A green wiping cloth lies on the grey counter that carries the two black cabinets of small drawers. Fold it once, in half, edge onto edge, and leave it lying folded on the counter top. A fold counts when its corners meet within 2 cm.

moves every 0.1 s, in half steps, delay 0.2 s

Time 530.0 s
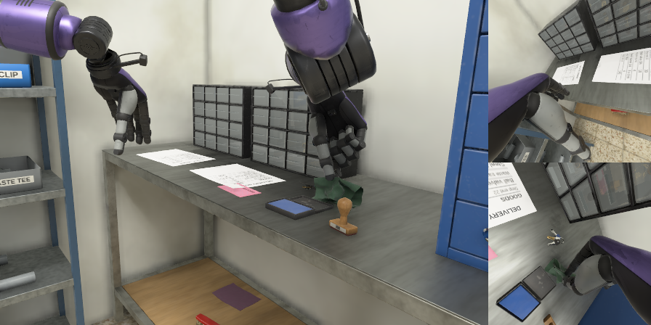C513 R562568499495577437564551557000t527572716i528597718m512579610r483575598l461574589e534495402 L414554542500600500488500401168t526519716i537318718m507317719r478316713l451319680e291456479

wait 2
R499496494506498503500
R499494492514498504500
R498494488523500507500
R498494486529500508500
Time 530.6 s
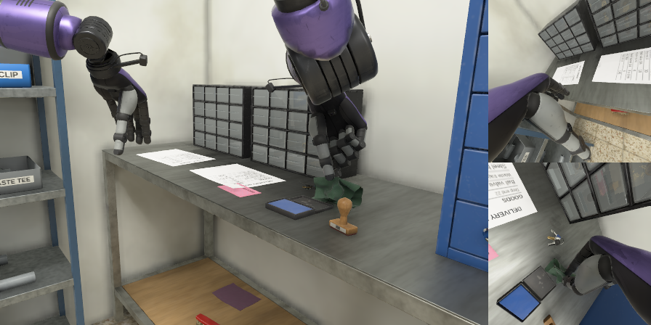C513 R562567499495580440562549561000t527572716i528597718m512579610r483575598l461574589e535496398 L414555542500600500488500401168t526519716i537318718m507317719r478316713l451319680e291456479

R498494486531500510500
R498496486529500510500
R498496484529500510500
R498496484529500510500
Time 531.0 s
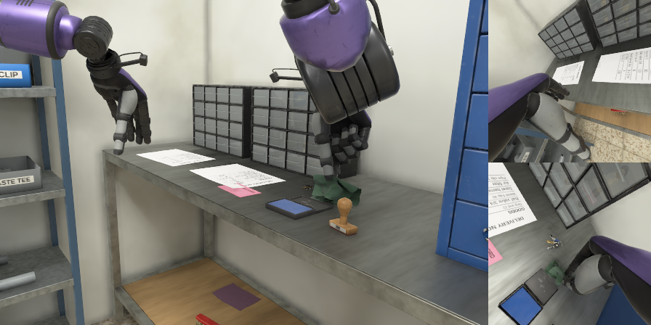C513 R561566498491591460559538571000t527572716i528597718m512579610r483575598l461574589e537502380 L414554542500600500488500401168t526519716i537318718m507317719r478316713l451319680e291456479

R500496484529500510500
R500498486527500510500
R499504490517500506500
R499510496508500503500
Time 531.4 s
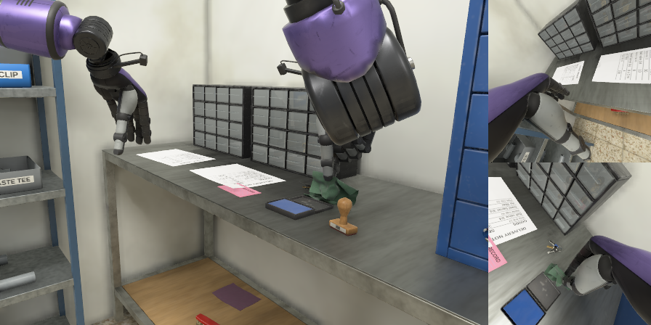C513 R561566497485597480556525579000t527572716i528597718m512579610r483575598l461574589e536507362 L414554542500600500488500401168t526519716i537318718m507317719r478316713l451319680e291456479

R500514502
R500514502500502500500
R500510500500502498500
R500508500
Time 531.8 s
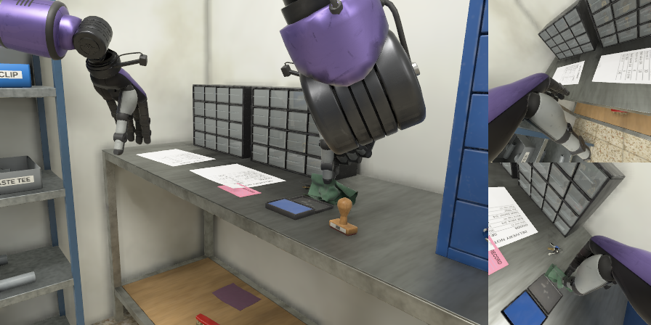C513 R561569498483597484556523580000t527572716i528597718m512579610r483575598l461574589e535508360 L414555542500600500488500401168t526519716i537318718m507317719r478316713l451319680e291456479

R502508502502500498500
R501508504504500499500
R502508502
R502506498502500498500
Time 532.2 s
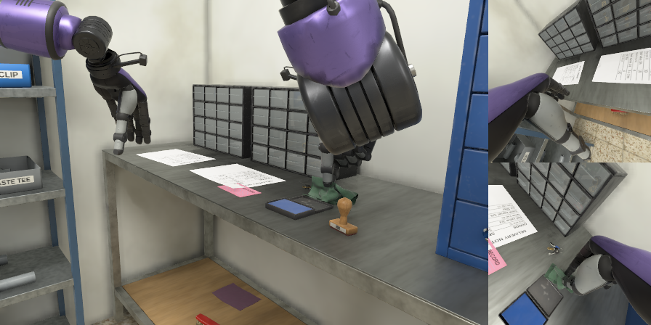C513 R561571499485598485556521580000t527572716i528597718m512579610r483575598l461574589e534508360 L414554542500600500488500401168t526519716i537318718m507317719r478316713l451319680e291456479

hold
R500498498
hold
hold
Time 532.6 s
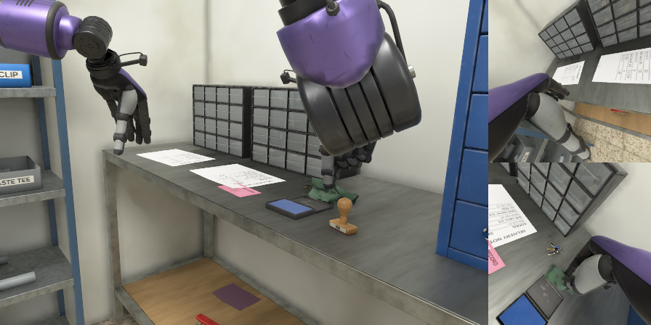C513 R561572499485598485556520580000t527572716i528597718m512579610r483575598l461574589e534509360 L414554542500600500488500401168t526519716i537318718m507317719r478316713l451319680e291456479

R500500500502502498500
R502500502
R501502504503504496500
R503502506503504494500
R501506506505504495500
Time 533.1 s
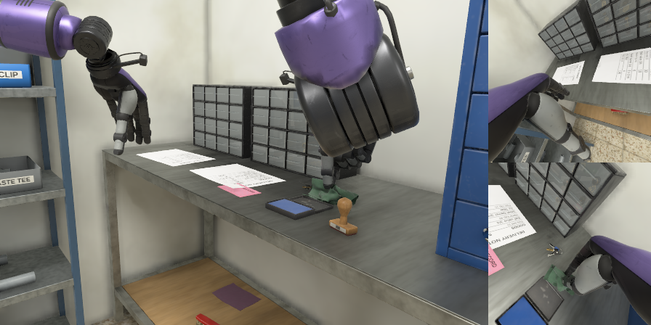C513 R562572500486598487558519579000t527572716i528597718m512579610r483575598l461574589e533509360 L414554542500600500488500401168t526519716i537318718m507317719r478316713l451319680e291456479

R503504506505504495500
R503506506505504495500
R503506508505504495500
R501508508505504495500
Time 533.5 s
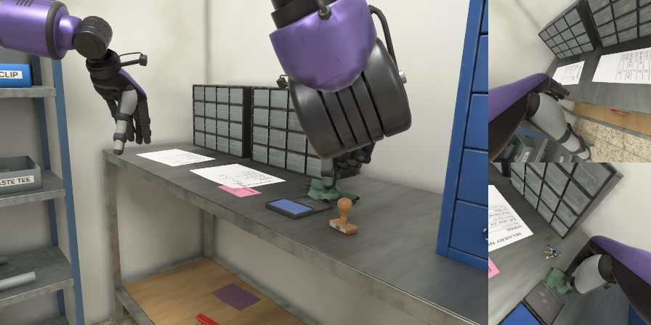C513 R563573503490599490561514578000t527572716i528597718m512579610r483575598l461574589e531510360 L414554542500600500488500401168t526519716i537318718m507317719r478316713l451319680e291456479

R501506506505504495500
R499506506505504495500e492500525
R499506504505504493500
R501506504505504495500
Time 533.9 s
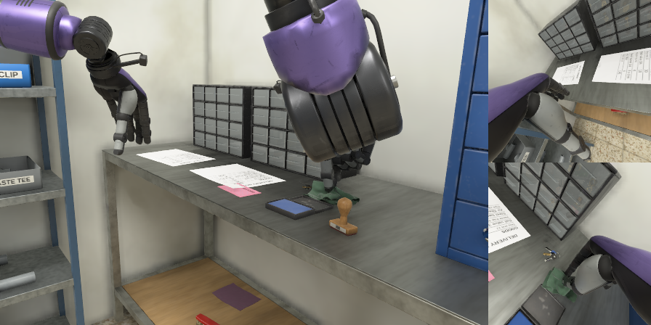C513 R563575505492599492563511577000t527572716i528597718m512579610r483575598l461574589e529511360 L414554542500600500488500401168t526519716i537318718m507317719r478316713l451319680e291456479

R500504502503502496500
hold
R500498498
hold
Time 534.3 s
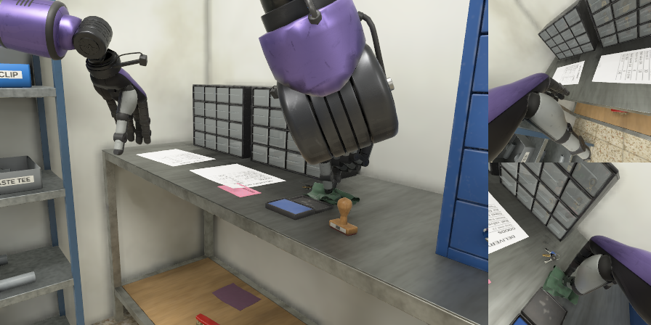C513 R564577506495600494565507576000t527572716i528597718m512579610r483575598l461574589e528512360 L414554542500600500488500401168t526519716i537318718m507317719r478316713l451319680e291456479

hold
hold
hold
hold
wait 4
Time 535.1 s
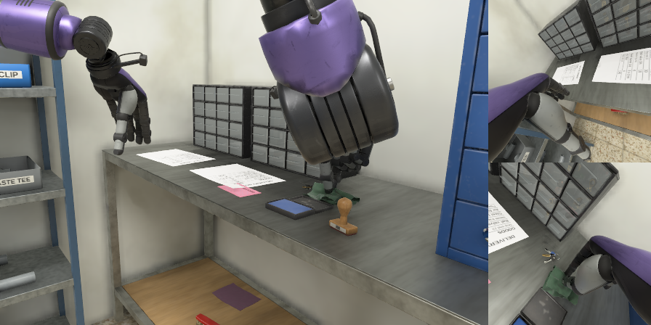C513 R564577506496600495565507576000t527572716i528597718m512579610r483575598l461574589e528512360 L414554542500600500488500401168t526519716i537318718m507317719r478316713l451319680e291456479

hold
hold
hold
hold
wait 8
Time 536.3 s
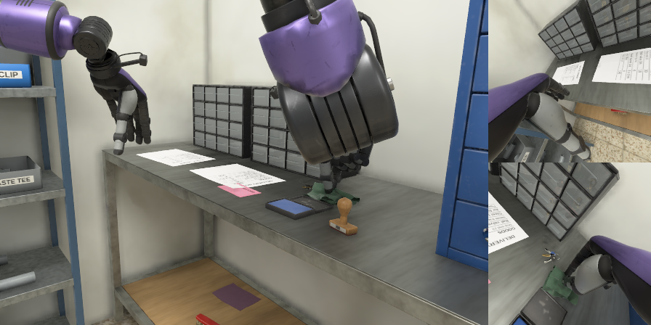C513 R564577506496600495565507576000t527572716i528597718m512579610r483575598l461574589e528512360 L414554542500600500488500401168t526519716i537318718m507317719r478316713l451319680e291456479

R501492496503504496500
R501482494505510495500
R501472490509516491500
R502468486510518487500
R504468482508520485500
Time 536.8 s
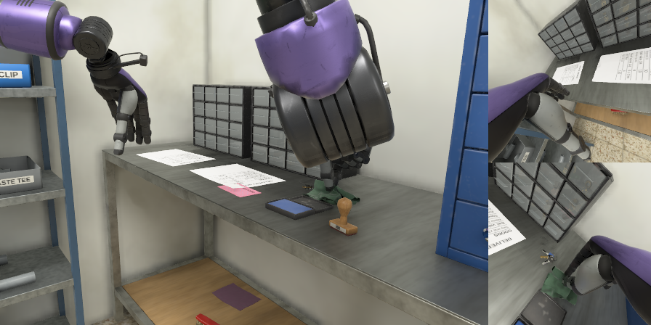C513 R564574506498600498569503572000t527572716i528597718m512579610r483575598l461574589e526512359 L414555542500600500488500401168t526519716i537318718m507317719r478316713l451319680e291456479

R508468485508520485500
R510472485508520487500
R512474486508520487500
R514474486508520485500
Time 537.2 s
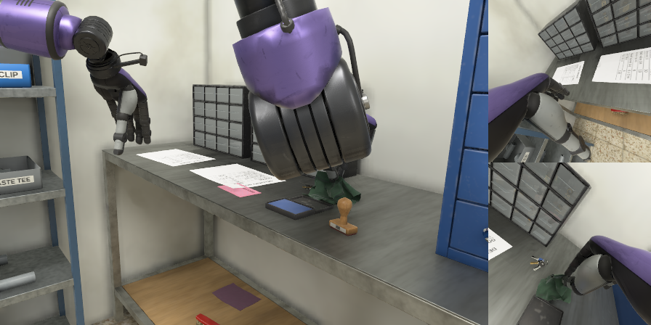C513 R567566503509599507580489559000t527572716i528597718m512579610r483575598l461574589e517516354 L414554542500600500488500401168t526519716i537318718m507317719r478316713l451319680e291456479

R514474484508520485500
R514476484508520485500
R519478482506520485500
R521488483504520486500
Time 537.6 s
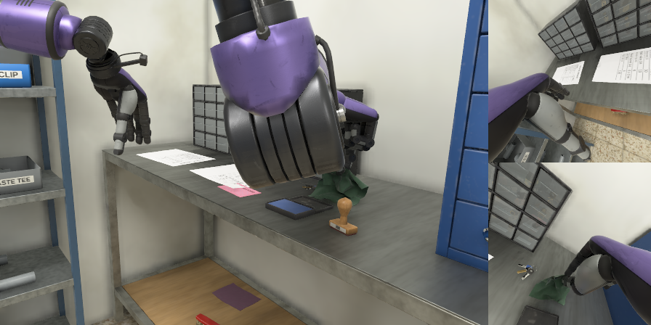C513 R571560501520597512586476546000t527572716i528597718m512579610r483575598l461574589e510519352 L414554542500600500488500401168t526519716i537318718m507317719r478316713l451319680e291456479

R525496483502518488500e488500541
R527500484499518490500
R527500482499518490500
R525500483499518490500
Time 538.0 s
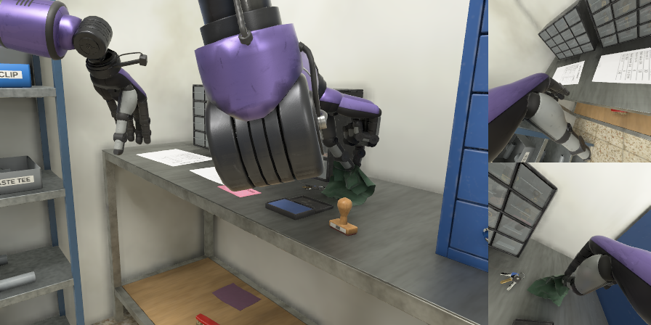C513 R576558498529595512588469534000t527572716i529597718m512579610r483575598l461574589e507520353 L414554542500600500488500401168t526519716i537318718m507317719r478316713l451319680e291456479

R527500484500518488500
R528500486500518488500
R528502486500518488500
R526502486499518490500
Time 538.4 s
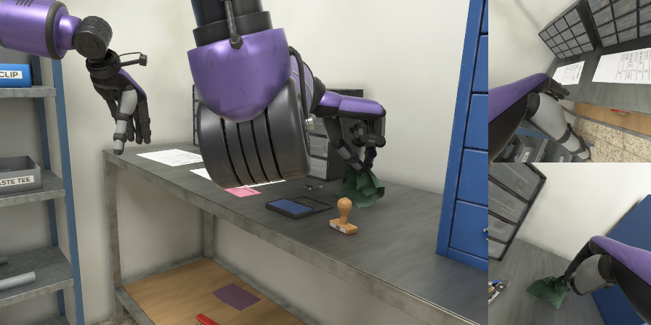C513 R583558494538592508590461521000t527572716i529596718m512579610r483575598l461574589e504520357 L414554542500600500488500401168t526519716i537318718m507317719r478316713l451319680e291456479

R526504486501518490500
R528502486501518490500e505494551
R528504486500518488500e521488551
R530504486500518488500e523486554
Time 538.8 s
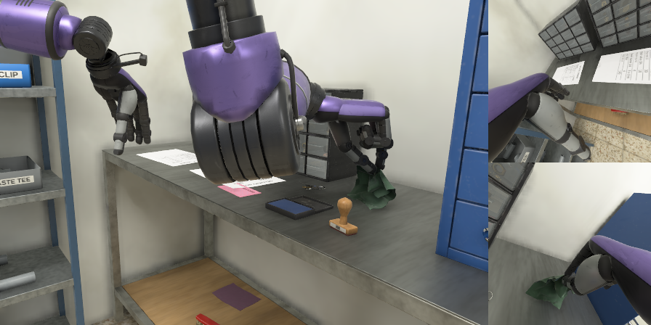C513 R589559492545589504589455510000t527572716i529596718m512579610r483575598l461574589e502520361 L414554542500600500488500401168t526519716i537318718m507317719r478316713l451319680e291456479

R528504488499516490500e524484556
R528504490501516492500e520486559
R528504490501516492500
R525504491501514494500
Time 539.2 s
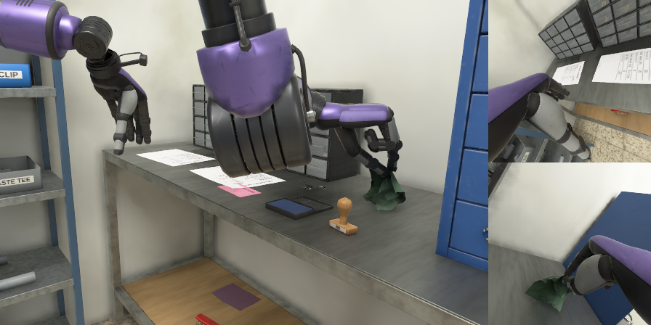C513 R596560490553585499585447498000t527572716i529596718m512579610r483575598l461574589e506519365 L414554542500600500488500401168t526519716i537318718m507317719r478316713l451319680e291456479

R517502492499510496500
hold
R501498496500502500500
hold
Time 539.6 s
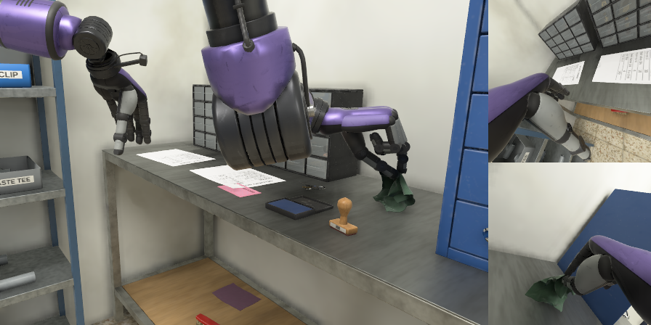C513 R601561488556583494582444490000t527572716i529596718m512579610r483575598l461574589e507517371 L414554542500600500488500401168t526519716i537318718m507317719r478316713l451319680e291456479

hold
hold
R504502499499498504500
R510506499501498508500
R516508500502498514500
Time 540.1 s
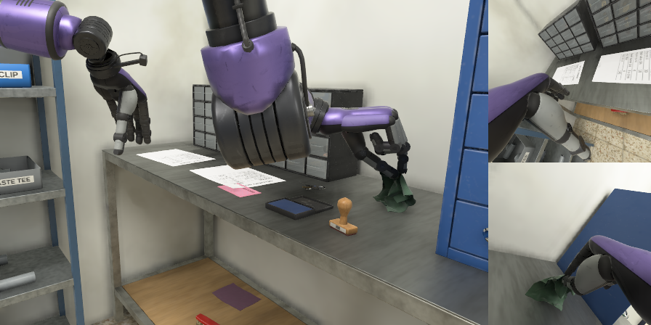C513 R601561488556583494582444490000t527572716i529596718m512579610r483575598l461574589e507517372 L414554542500600500488500401168t526519716i537318718m507317719r478316713l451319680e291456479

R520510501501498518500
R522510501501496520500
R520514501503496521500
R520514501503496521500
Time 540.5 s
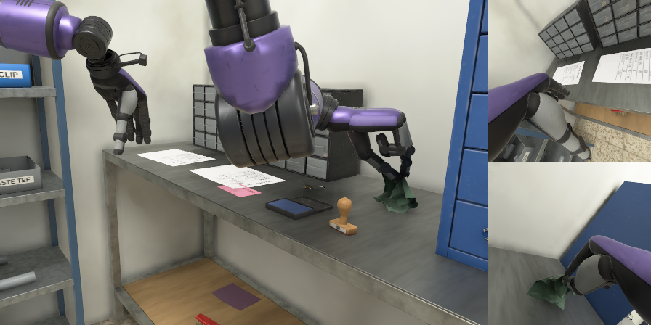C513 R603563488548588495587452491000t527572716i529596718m512579610r483575598l461574589e508517372 L414554542500600500488500401168t526519716i537318718m507317719r478316713l451319680e291456479

R520512499503496521500
R522512501503496521500
R522512501503498519500
R522512501501498518500
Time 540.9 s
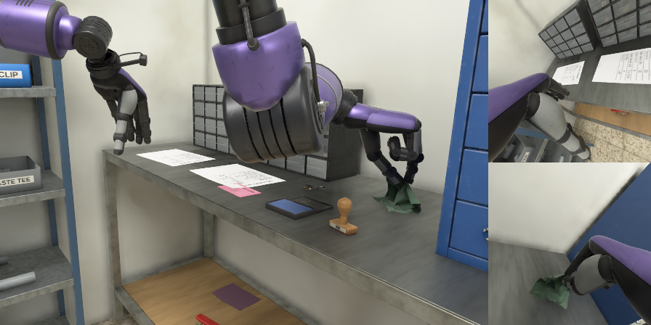C513 R607568489531595497595469493000t527572716i529596718m512579610r483575598l461574589e512515374 L414554542500600500488500401168t526519716i537318718m507317719r478316713l451319680e291456479

R520514501501496518500
R522514501503496519500
R522514501503498519500
R522516503503498519500
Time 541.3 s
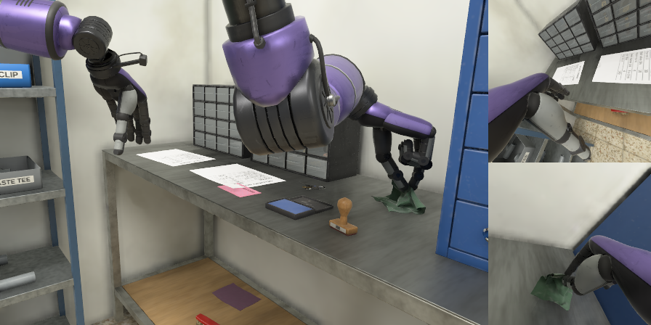C513 R611571490518598498598481495000t527572716i529596718m512579610r483575598l461574589e515514377 L414554542500600500488500401168t526519716i537318718m507317719r478316713l451319680e291456479

R520516503503496519500e531474541
R518512501502496516500e531476537
R514508498502498512500
R508508497503500508500
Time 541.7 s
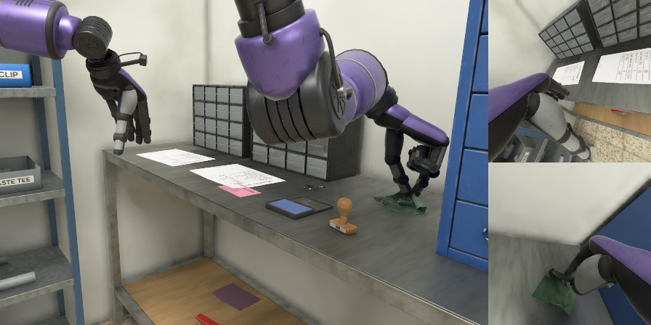C513 R614575492503600499600497498000t527572716i529596718m512579610r483575598l461574589e520510381 L414554542500600500488500401168t526519716i537318718m507317719r478316713l451319680e291456479

R506504499503500506500
hold
hold
hold
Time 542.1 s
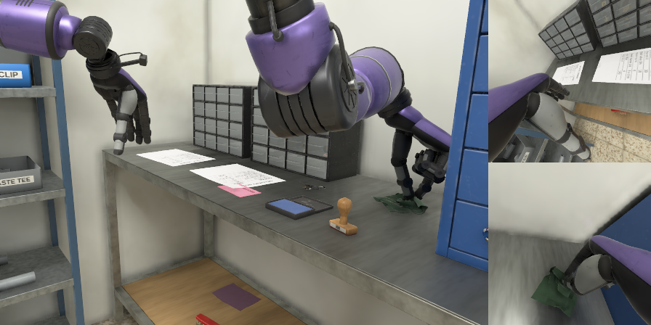C513 R616577492494600500600506499000t527572716i529597718m512579610r483575598l461574589e524508383 L414554542500600500488500401168t526519716i537318718m507317719r478316713l451319680e291456479

hold
hold
R505502497499500510500
R506506497499500518500
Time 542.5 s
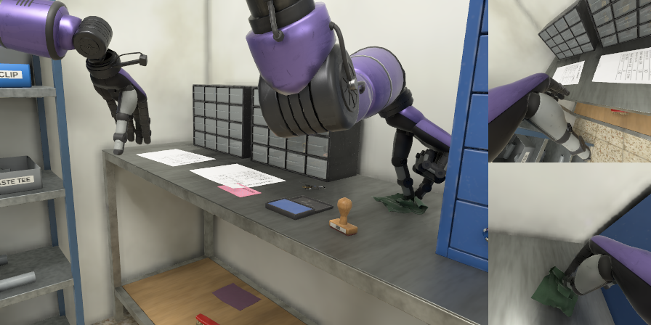C513 R616577492494600500600506499000t527572716i529597718m512579610r483575598l461574589e524509382 L414554542500600500488500401168t526519716i537318718m507317719r478316713l451319680e291456479

R506504497501500520500
R502502498502500514500
R503496496501500506500
hold
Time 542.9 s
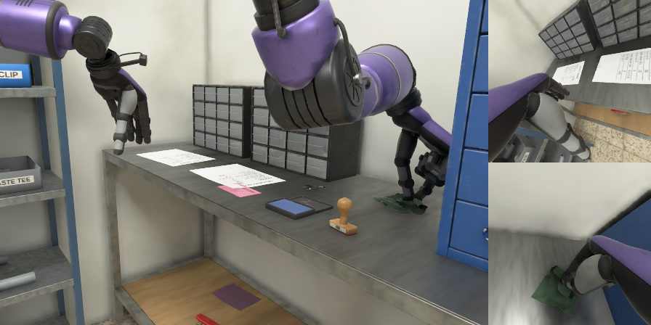C513 R617579492484599500599516499000t527572716i529597718m512579610r483575598l461574589e527506386 L414554542500600500488500401168t526519716i537318718m507317719r478316713l451319680e291456479

R498498498
hold
R498500498
hold
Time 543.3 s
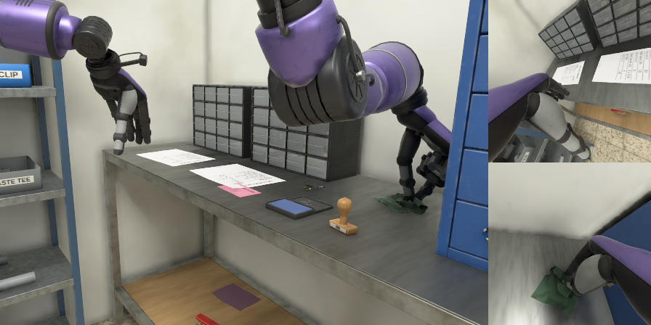C513 R617578492481598500598519499000t527572716i529597718m512579610r483575598l461574589e528505387 L414554542500600500488500401168t526519716i537318718m507317719r478316713l451319680e291456479

hold
R498502498
R498506498
R498508498
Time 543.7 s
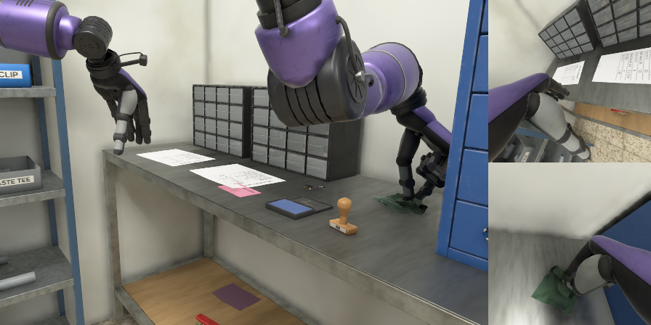C513 R617579492482598500598518499000t527572716i529597718m512579610r483575598l461574589e527505387 L414554542500600500488500401168t526519716i537318718m507317719r478316713l451319680e291456479

R500506498
R500506498
hold
hold
